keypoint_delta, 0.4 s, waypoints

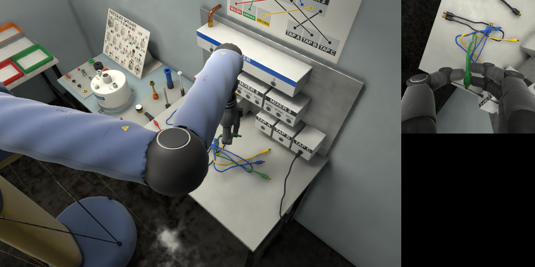R 62 891 654, 8 100 -2, 26 0 97, 7, tips 0 -17 158, 15 10 161, -15 15 160. Base. Camera 1961, -5 80 60, 100 6 0

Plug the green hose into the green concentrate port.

R447475542511499516489499503t500508496i500492495m500494497 B500500500
